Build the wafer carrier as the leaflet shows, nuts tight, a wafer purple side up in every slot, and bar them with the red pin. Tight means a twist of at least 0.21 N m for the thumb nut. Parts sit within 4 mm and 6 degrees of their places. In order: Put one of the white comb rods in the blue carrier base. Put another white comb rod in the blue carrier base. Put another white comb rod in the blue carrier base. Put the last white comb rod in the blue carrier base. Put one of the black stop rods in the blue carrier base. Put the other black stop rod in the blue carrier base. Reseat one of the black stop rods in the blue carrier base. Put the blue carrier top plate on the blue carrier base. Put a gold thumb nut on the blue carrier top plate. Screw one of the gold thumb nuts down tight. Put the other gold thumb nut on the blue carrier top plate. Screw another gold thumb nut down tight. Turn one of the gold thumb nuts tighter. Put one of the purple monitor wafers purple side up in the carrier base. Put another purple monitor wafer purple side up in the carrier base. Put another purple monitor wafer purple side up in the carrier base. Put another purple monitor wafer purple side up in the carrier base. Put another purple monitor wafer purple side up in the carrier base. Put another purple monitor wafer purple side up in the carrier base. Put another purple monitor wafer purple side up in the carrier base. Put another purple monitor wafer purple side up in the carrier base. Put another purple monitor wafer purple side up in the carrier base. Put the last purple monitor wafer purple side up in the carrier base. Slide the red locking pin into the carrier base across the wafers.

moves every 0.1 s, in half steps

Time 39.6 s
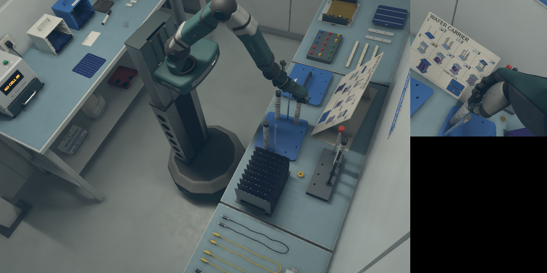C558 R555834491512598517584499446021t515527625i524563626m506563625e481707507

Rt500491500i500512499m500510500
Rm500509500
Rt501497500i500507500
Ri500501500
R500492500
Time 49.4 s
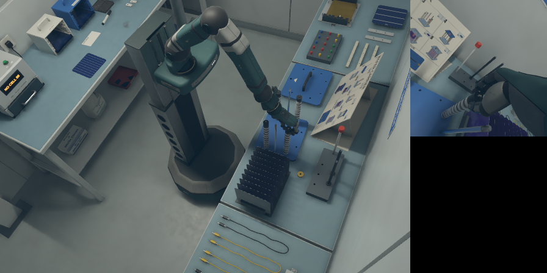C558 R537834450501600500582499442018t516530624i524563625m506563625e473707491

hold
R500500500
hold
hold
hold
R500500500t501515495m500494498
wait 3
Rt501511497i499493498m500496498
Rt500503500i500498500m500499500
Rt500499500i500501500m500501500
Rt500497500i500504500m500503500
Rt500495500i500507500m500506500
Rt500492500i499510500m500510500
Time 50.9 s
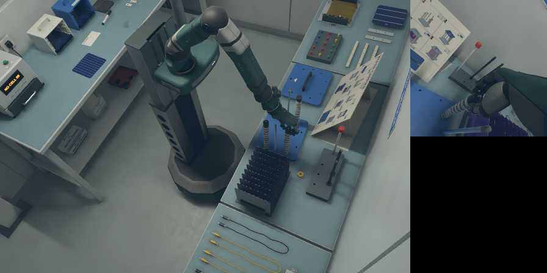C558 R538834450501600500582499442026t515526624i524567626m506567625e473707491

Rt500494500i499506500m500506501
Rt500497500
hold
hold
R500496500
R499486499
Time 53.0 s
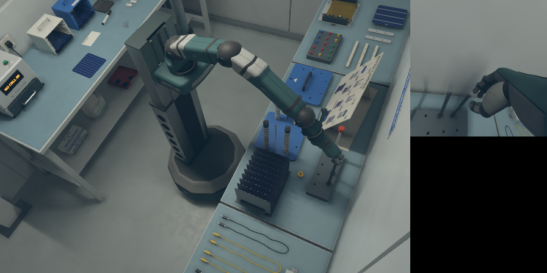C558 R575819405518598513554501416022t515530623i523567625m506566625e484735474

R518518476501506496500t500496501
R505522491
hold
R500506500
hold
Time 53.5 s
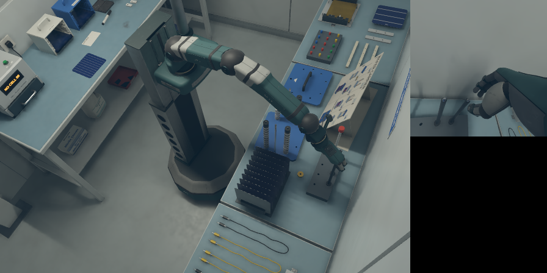C558 R577822401520597513552500415027t515526624i523568625m506568625e486742472

hold
hold
R500512500
R500528500499500499500
R501552501
R501568501
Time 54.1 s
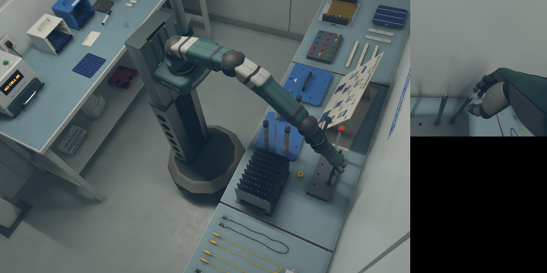C558 R577828402521597512552500415027t515526624i523568625m506568625e486745471

R500582500
R501584499
R500582500
R501574501
R509550505500498500500
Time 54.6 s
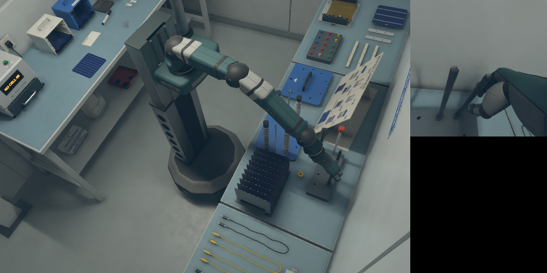C558 R578849402521597512552500415027t515526624i523568625m506568625e489760470

R515526510
R512506508
hold
hold
Rt500505500i500497500m500496500
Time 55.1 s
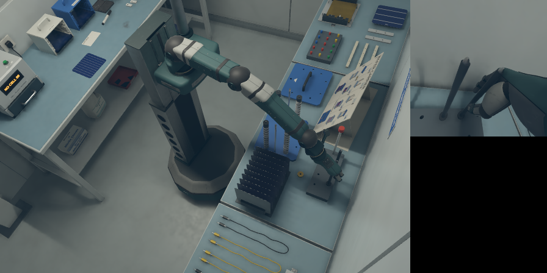C558 R580852403521597513553500415027t515526624i523568625m506568625e489764470

hold
Rt500505500i500496500m500495500
R500500500t500504500i500496500m500495500
Rt500504500i500496500m500495500
Rt500504500i500496500m500495500
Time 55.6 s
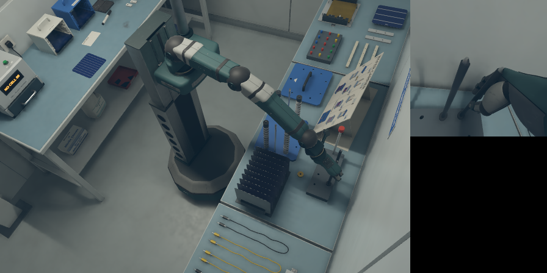C558 R580852403521597513553500415014t515533624i523562625m506560625e489764470

Rt500504500i500496500m500495500
Rt500504500i500496500m500495500
Rt500504500i500496500m500495500
Rt500499500i500496500m500500499
Rt500501499i500499500m500499499
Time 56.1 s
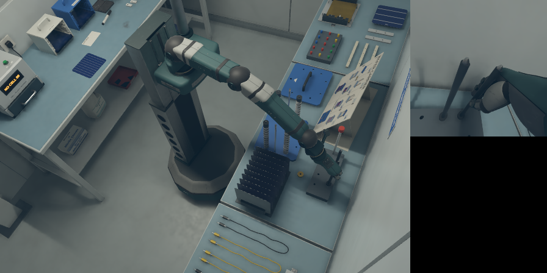C558 R580852403521597513553500415006t515535625i524557625m507555626e489764470

Rt500506498m500497499
Rt501511497i499498499m500495499
Rt500509498
hold
hold
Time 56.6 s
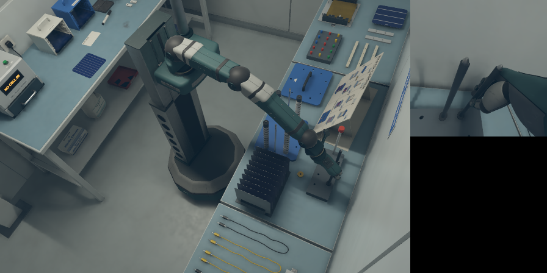C558 R580852403521597513553500415005t516536624i523557625m507555626e489764470

R500490500
R500478500
R500458500
R496448504500500500500
R487454515
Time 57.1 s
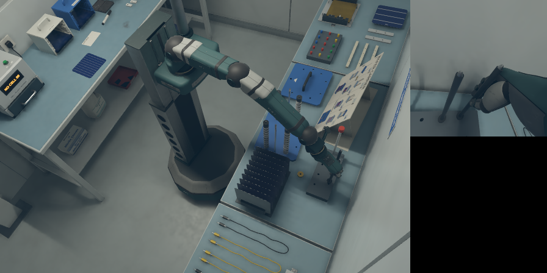C558 R579845403521597513553500415005t515537625i523558625m507555626e489757470

R472472531
R462486558500496500500
R458494580500494500500
R462498597501492501500t500509497i500496498m499494497
R468500608501490501500
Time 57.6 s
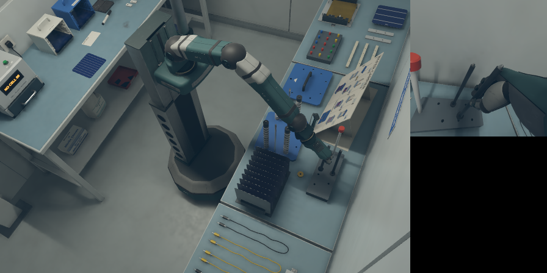C558 R571841419521597513556499417005t515537624i523557625m507555626e486736476

R474502611501488501500t501510497
R479502615501486501500i499496499
R483500616501484501500
R486500616501484501500
R486500616501484501500
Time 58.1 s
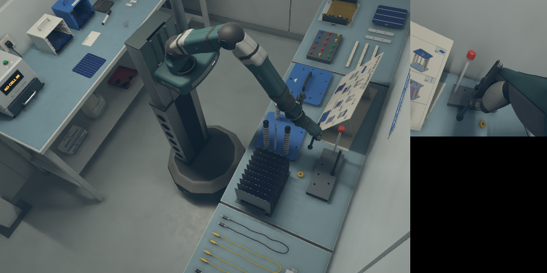C558 R565841448519597515566499425004t516537624i524557625m506555626e486722488

R484500614501482501500
R484500609500484500500
R483502597500486500500
R486510573501488501500
R490520550501492501500t500508497
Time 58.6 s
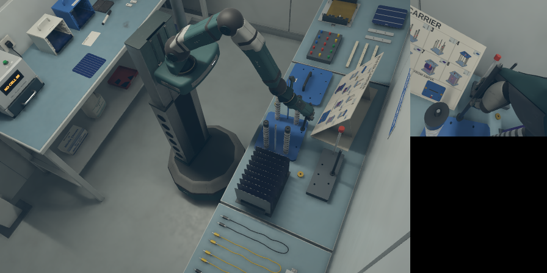C558 R560842473517597518575499434004t516537624i524557625m506555626e486716498

R496534529t500506498i499497499m500495497
R501544511
R502540504
R501526501
R500512500
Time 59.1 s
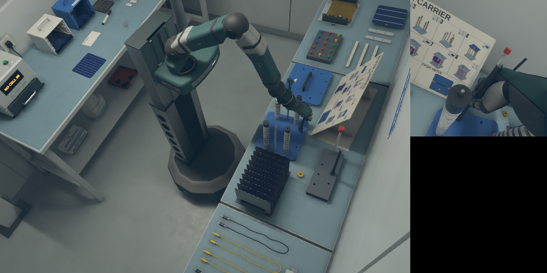C558 R560850476516597519576500435005t516537624i524557625m507555625e491722498

hold
hold
hold
hold
R503500497
R505500494
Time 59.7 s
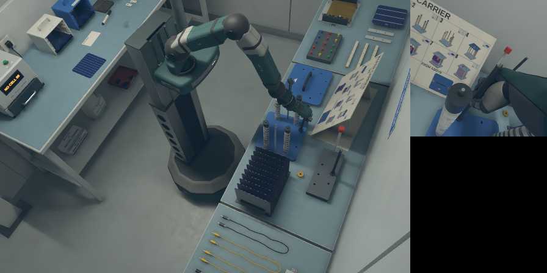C558 R560851476516597518576500435005t516537624i524557625m507555625e491722497

R507502493
R505502494
R503504497
R500506500
R499508501
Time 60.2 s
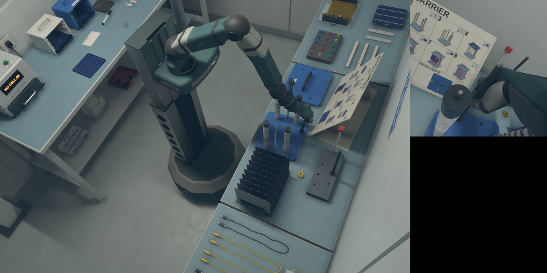C558 R561852475516597518576500435005t516537624i524557625m507555625e491724497

R497508503
R493510505
R500500500500500500500t500508498i499496499
R501498499t500509497m499494498
Ri499495498m499495498
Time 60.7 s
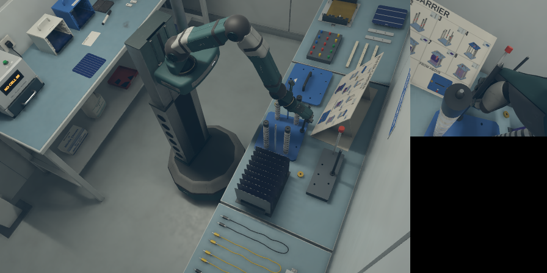C558 R561852475516597518576499435004t516537624i523558626m506554625e492724497

hold
hold
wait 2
R497500503
R493502505
R493506505
